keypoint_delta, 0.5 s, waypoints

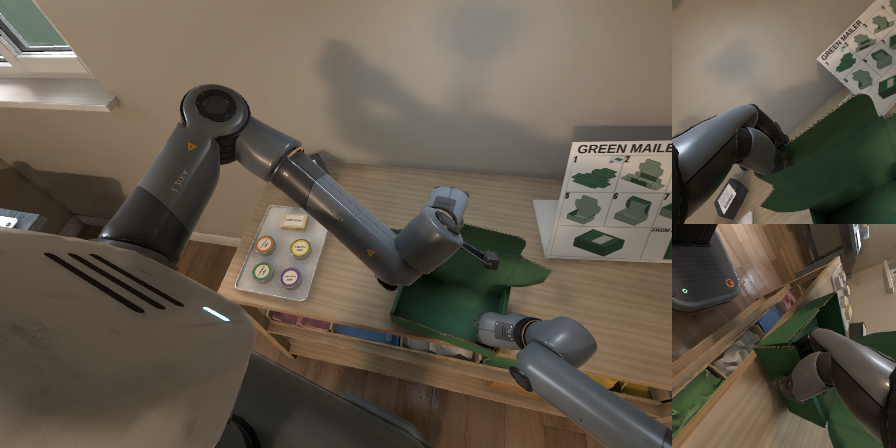R 248 829 241, 34 87 37, -93 25 27, 3, tips 19 40 122, 25 61 123, 6 58 123, -14 43 57. L 139 595 387, 8 97 22, -38 23 -90, 0, tips 16 -40 124, 24 -54 124, 6 -54 125, -13 -42 57. Base. Camera 1649, -12 82 56, 99 15 0

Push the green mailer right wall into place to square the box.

R458499563495502503503500500t504535480i499485494m500484491r500499501 L454500561499501496501499505t502485494i500505497m500509496r500501500 B500500500
